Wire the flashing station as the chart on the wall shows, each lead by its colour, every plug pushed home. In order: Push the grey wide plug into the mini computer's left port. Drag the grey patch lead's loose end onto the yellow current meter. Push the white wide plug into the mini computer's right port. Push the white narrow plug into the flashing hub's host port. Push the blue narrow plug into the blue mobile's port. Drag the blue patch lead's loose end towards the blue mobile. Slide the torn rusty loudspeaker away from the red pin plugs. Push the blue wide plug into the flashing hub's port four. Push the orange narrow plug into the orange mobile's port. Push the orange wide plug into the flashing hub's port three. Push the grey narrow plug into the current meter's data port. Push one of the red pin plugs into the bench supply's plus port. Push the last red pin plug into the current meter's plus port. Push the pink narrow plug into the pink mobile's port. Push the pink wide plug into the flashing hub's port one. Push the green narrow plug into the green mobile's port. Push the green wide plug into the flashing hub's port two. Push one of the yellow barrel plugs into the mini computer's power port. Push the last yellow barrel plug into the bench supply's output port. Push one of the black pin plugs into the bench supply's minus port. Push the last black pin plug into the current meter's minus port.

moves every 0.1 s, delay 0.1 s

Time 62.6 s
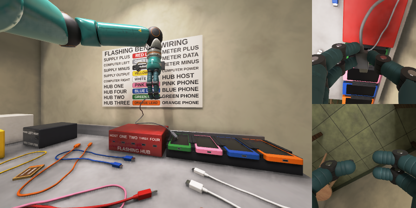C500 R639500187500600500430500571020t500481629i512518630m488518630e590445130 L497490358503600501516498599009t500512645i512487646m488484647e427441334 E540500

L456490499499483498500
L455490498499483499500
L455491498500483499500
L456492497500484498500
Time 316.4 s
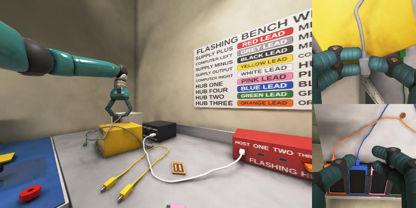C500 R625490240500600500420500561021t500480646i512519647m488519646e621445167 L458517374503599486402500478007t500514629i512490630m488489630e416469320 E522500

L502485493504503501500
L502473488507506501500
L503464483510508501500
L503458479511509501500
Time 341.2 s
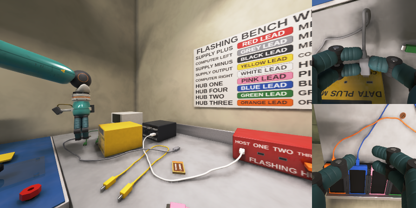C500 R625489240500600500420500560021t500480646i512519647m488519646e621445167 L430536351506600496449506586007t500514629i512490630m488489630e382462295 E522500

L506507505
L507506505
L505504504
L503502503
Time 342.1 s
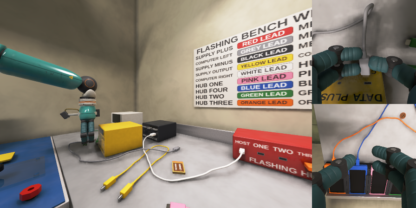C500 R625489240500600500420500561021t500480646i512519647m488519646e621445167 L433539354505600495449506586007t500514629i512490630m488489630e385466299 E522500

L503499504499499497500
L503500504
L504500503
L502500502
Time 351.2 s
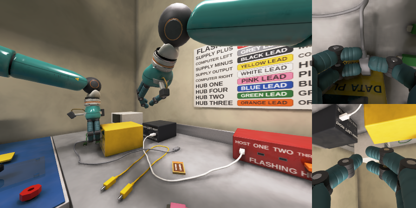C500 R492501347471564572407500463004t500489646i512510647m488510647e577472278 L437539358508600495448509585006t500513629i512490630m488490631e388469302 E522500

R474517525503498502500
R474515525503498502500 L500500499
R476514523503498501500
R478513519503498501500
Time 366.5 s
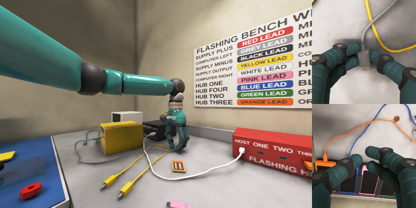C500 R621488244500600500415500553004t500489646i512510647m488510647e623446170 L520543354500600500436499577011t500515646i512488646m488486647e451483325 E522500

Li500509496
L500499500
L500496500
L500493500
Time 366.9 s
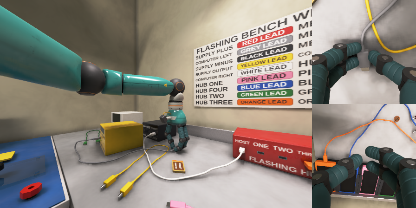C500 R621488244500600500415500553004t500489646i512510647m488510647e623446170 L521543354500600500436500577009t500514645i512489646m488486647e451483325 E522500

L500491499
L500491499
L500491500
L500494501
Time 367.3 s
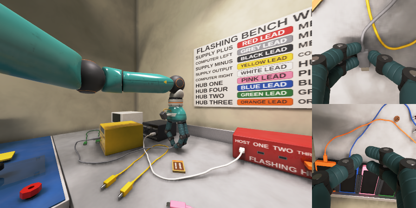C500 R621488244500600500415500553004t500489646i512510647m488510647e623446170 L521539354500600500436500577009t500514645i512488646m488486647e451480325 E522500

hold
hold
L493495502500502499500
L486490504500504498500
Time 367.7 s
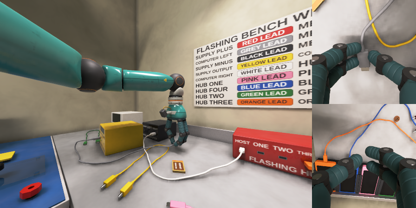C500 R621488244500600500415500553004t500489646i512510647m488510647e623446170 L521538354500600500436500577009t500514645i512488646m488486647e451480325 E522500

L480486507499506497500
L477485509498507497500
L475486513499505498500
L475489517
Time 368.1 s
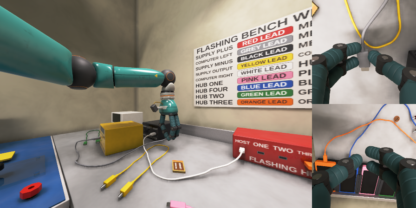C500 R621488244500600500415500553004t500489646i512510647m488510647e623446170 L513532357504600499443503582009t500514645i512488646m488486647e443478326 E522500

L474493518500501499500
L474496517
L476496517500500500500
L480496517
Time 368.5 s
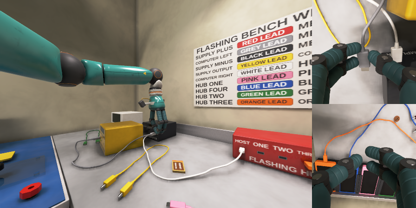C500 R621488244500600500415500553004t500489646i512510647m488510647e623446170 L501528364505600499445504583009t500514645i512488646m488486647e435476325 E522500

L482498517
L484501517
L483502517
L483501517
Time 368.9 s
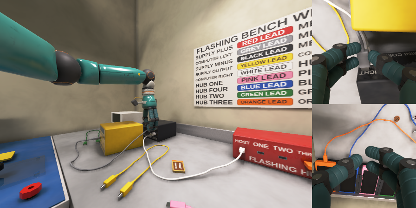C500 R621488243500600500415500553004t500489646i512510647m488510647e623446170 L493528372505600498445504583009t500513645i512488646m488486647e432475325 E522500

L485502515
L488505511
L492508508
L495509506
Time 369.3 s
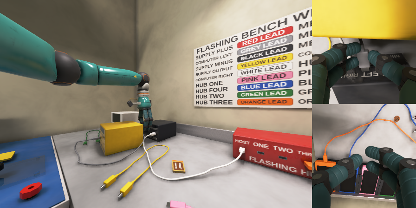C500 R621488244500600500415500553004t500489646i512510647m488510647e623446170 L486529378505600498444504583009t500513645i512488646m488486647e432476325 E522500

L497510503
L499509501
L500507500
L501505500
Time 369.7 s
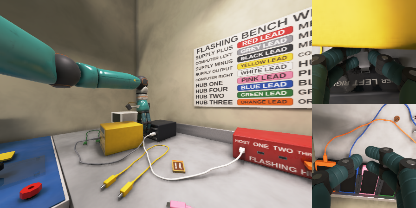C500 R621488244500600500415500553004t500489646i512510647m488510647e623446170 L485533380505600498444504583009t500513645i512488646m488486647e432477325 E522500

hold
L500501500
hold
hold
L501499501499500499500
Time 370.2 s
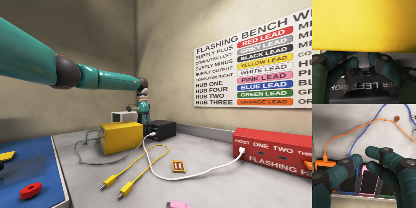C500 R621488244500600500415500553004t500489646i512510647m488510647e623446170 L485534380505600499444504583009t500513645i512488646m488486647e432478325 E522500

L502499502
L503499503499499499500
L502500502
L501500501
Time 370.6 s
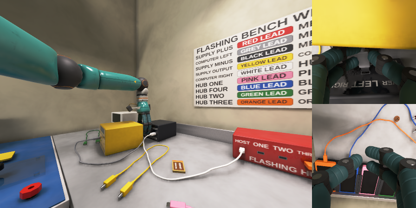C500 R621488244500600500415500553004t500489646i512510647m488510647e623446170 L486534380506600497444506583009t500513645i512488646m488486647e434478325 E522500

hold
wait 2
L501501500
L502501501
L502501502
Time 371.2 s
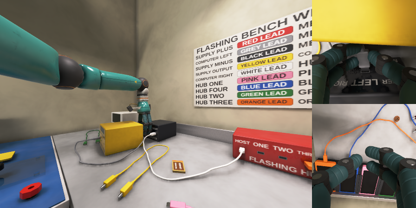C500 R621488244500600500415500553004t500489646i512510647m488510647e623446170 L487534381506600497444506582009t500513645i512488646m488486647e434478325 E522500

L502500502
L502500502
L502500503
L502500503
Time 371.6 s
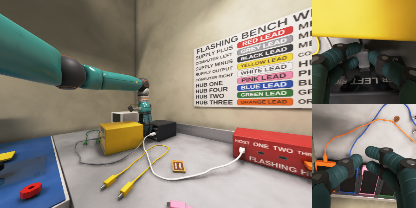C500 R621488244500600500415500553004t500489646i512510647m488510647e623446170 L487534381506600497444506583009t500513645i512488646m488486647e436478325 E522500

L503499503
L504499504
L505500504
L505500505
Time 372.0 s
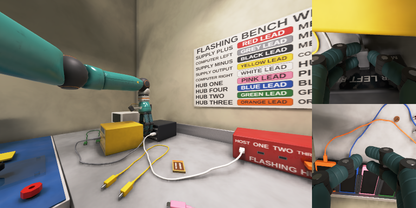C500 R621488244500600500415500553004t500489646i512510647m488510647e623446170 L488534382506600497444506583009t500513645i512488646m488486647e438478326 E522500

hold
hold
hold
hold
L504500503
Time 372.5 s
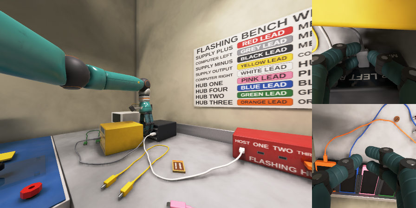C500 R621488244500600500415500553004t500489646i512510647m488510647e623446170 L488534383506600497444506583009t500513645i512488646m488486647e439478326 E522500

L505500504
L505500504
hold
hold
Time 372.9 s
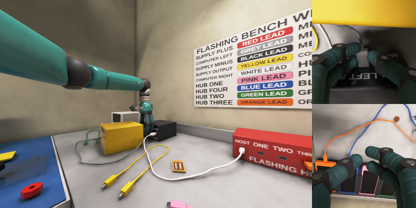C500 R621488244500600500415500553004t500489646i512510647m488510647e623446171 L489534383506600496444506583009t500513645i512488646m488485647e440478326 E522500

L505500504
hold
L506500503
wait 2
L504500502
L502500500
L500500499
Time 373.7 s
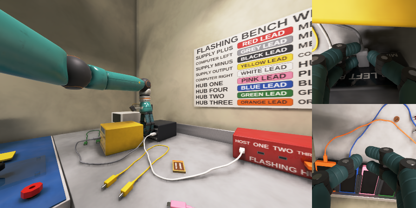C500 R621488244500600500415500553004t500489646i512510647m488510647e623446171 L489534383506600497444506583009t500513645i512488646m488485647e439478326 E522500

L499500498
hold
Lt500492496i500506498m500508497
Lt500490496i500507498m500509497
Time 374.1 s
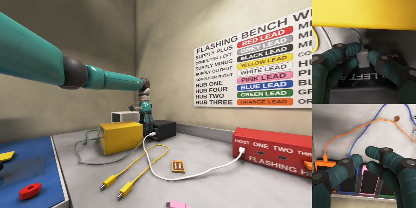C500 R621488243500600500415500553004t500489646i512510647m488510647e623446170 L488534382507600497444506582009t500514645i512488646m488486647e438478325 E522500

Lt500489495i500508497m500510496
Lt500487495i500509497m500511496
L499500498
L498500498
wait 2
Lt500488495i500507497m500509496
Lt500495497i500501499m500504498
Lt500503499i500495500m500497499
Lt500506500i500493501m500495500
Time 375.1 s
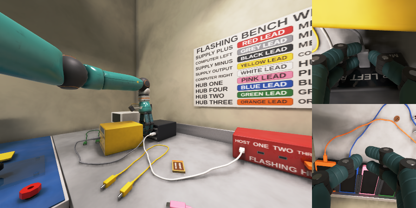C500 R621488244500600500415500553004t500489646i512510647m488510647e622446170 L488534382507600497444506583009t500514645i512489646m488486647e437478325 E522500

Li500492501m500495500
Li500495501
Li500498500m500499500
hold
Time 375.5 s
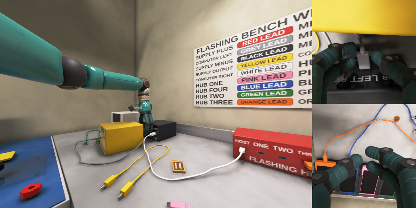C500 R621488244500600500415500553004t500489646i512510647m488510647e623446170 L488534382506600497444506583021t500520645i512481647m488481647e437478326 E522500

L500498500
L500494500
L500490500
L500489499
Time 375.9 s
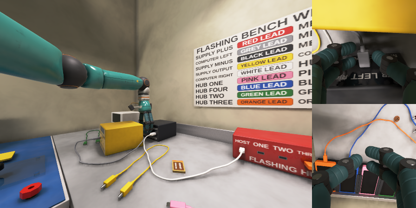C500 R621488244500600500415500553004t500489646i512510647m488510647e623446170 L488532382506600497444506583021t500520645i512481646m488481647e437477326 E522500

L500484499
L499477499
L498472498
L498470498
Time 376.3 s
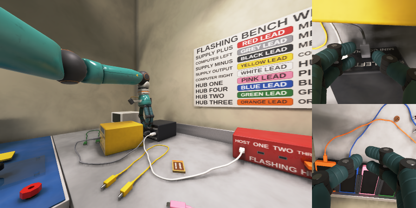C500 R621488244500600500415500553004t500489646i512510647m488510647e623446170 L488524381507600497444506582021t500520645i512481646m488481647e437474325 E522500

L498473498
L499479498
L499486499
hold
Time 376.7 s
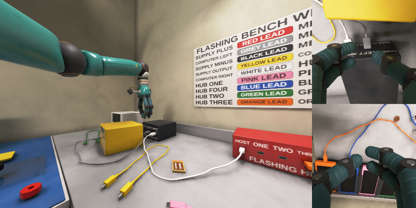C500 R621488244500600500415500553004t500489646i512510647m488510647e623446170 L487513380507600497444506583021t500520645i512481646m488481647e436469325 E522500

hold
hold
L504499494500502500500t500498500i500501500m500502500
L510498487500503501500t500494498i500504499m500505499
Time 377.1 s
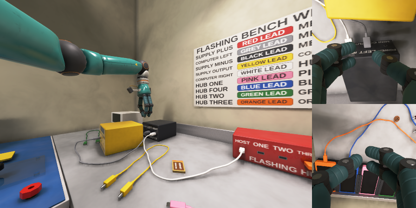C500 R621488244500600500415500553004t500489646i512510647m488510647e623446170 L487513380506600497444506583021t500520645i512481646m488481647e436468325 E522500

L517496477501504501500t500498500i500501500m500502500
L524495469501506502500t500501500m500499500
L529493465501507502500m500498501
L533491464501508502500m500499500
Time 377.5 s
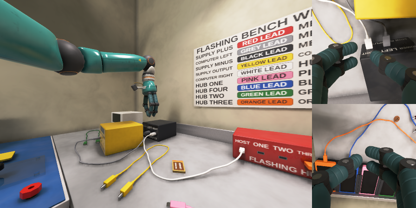C500 R621488243500600500415500553004t500489646i512510647m488510647e623446170 L495511369504600498450503587017t500518645i512483646m488483646e435467325 E522500

L533491463501508502500
L532494463501508502500
L531498463501509502500
L531502463500509501500
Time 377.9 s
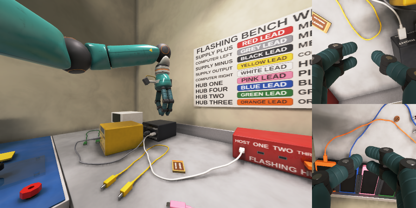C500 R621488244500600500415500553004t500489646i512510647m488510647e623446170 L510508353501600500462500592019t500519645i512483646m488483646e440466325 E522500

L529505462499509500500
L530507459499510500500
L531507460500511500500
L532508460500511500500
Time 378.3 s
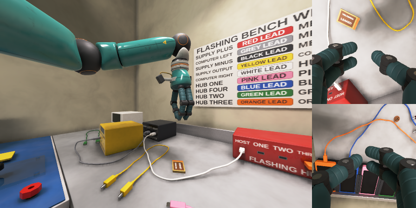C500 R621488244500600500415500553004t500489646i512510647m488510647e623446170 L523510336500600500476500597019t500519645i512483646m488483646e449467325 E522500

L531507463500510500500
L530506466499510500500
L530506465499510500500
L531507463500510499500
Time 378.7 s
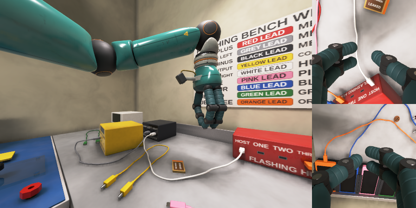C500 R621488244500600500415500553004t500489646i512510647m488510647e623446170 L536513319499600500492500600019t500519645i512483646m488483646e462468324 E522500

L532506461500510499500
L531506460500510500500
L531507460500510500500
L531508460500510500500
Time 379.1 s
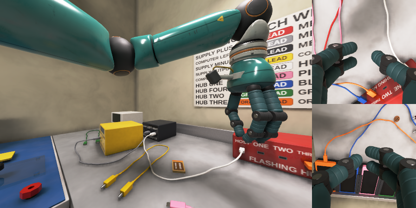C500 R621488244500600500415500553004t500489646i512510647m488510647e623446170 L550516302500600500507500600019t500519645i512483646m488483646e476469319 E522500

L530507461500510500500
L530508462500510499500
L529510467500509499500
L528513471500507500500
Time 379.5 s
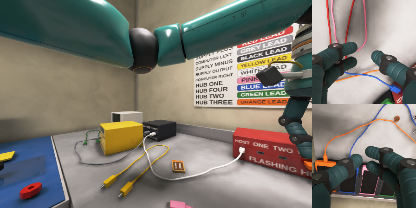C500 R621488244500600500415500553004t500489646i512510647m488510647e623446170 L563519285500600501522499598019t500519645i512483646m488483646e492470311 E522500

L524516476
L520519480500501499500
L517520484
L515519488
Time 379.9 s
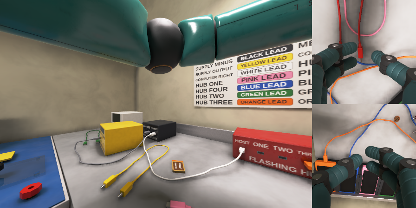C500 R621488244500600500415500553004t500489646i512510647m488510647e623446170 L573527275500600501527499596019t500519645i512483646m488483646e503473301 E522500

L510518492
L505517496
L502512499
L500507500
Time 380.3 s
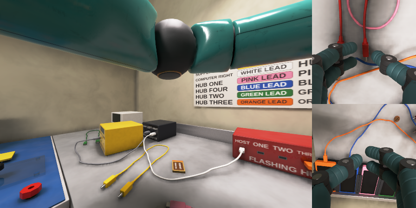C500 R621488244500600500415500553004t500489646i512510647m488510647e623446170 L577535272500600501527499596019t500519645i512483646m488483646e507477297 E522500

L499504500
hold
L500500501
hold
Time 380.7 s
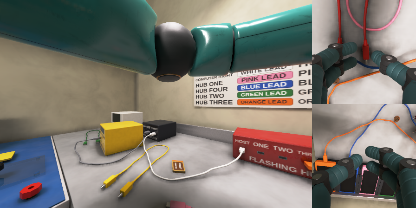C500 R621488244500600500415500553004t500489646i512510647m488510647e623446170 L577536272500600501527499596019t500519645i512483646m488483646e506478297 E522500

hold
hold
L500505499
L499510499
L499512500
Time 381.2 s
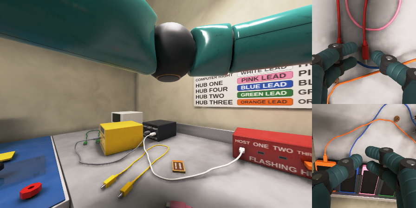C500 R621488244500600500415500553004t500489646i512510647m488510647e623446170 L577537272500600501527499596019t500519645i512483646m488483646e506479297 E522500

L499511500
L500508500
L501505500
L502504501499500501500
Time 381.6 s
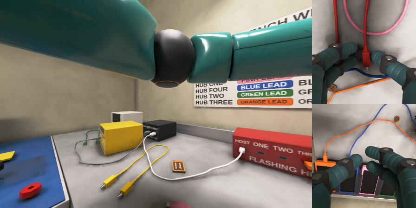C500 R621488244500600500415500553004t500489646i512510647m488510647e623446170 L577541272500600501527499596019t500519645i512483646m488483646e506481297 E522500

hold
L500501500500500500500
hold
hold
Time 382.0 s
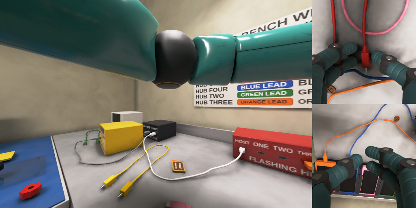C500 R621488244500600500415500553004t500489646i512510647m488510647e623446170 L577542272499600500527500596019t500519645i512483646m488483646e507482296 E522500

hold
L502501500
L503502501
hold
